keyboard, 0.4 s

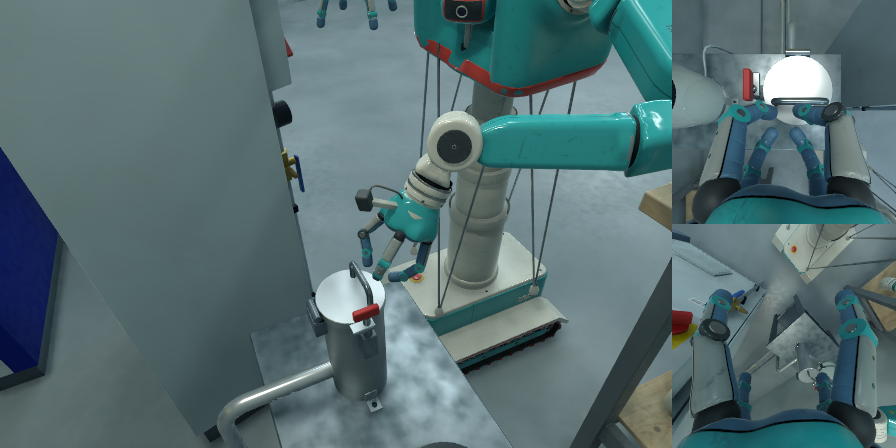R 13 261 898, 0 100 0, 36 0 -93, 126, tips 0 -73 123, 72 0 123, 0 72 123, -72 0 123. L 18 497 468, -48 86 -19, -82 -36 44, 27, tips 0 22 122, 19 0 121, 0 -19 121, -18 0 121. Camera 1394, -7 65 76, 99 10 0

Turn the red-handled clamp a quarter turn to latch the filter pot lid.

L> a14 r17 s46 i6 l15 z9
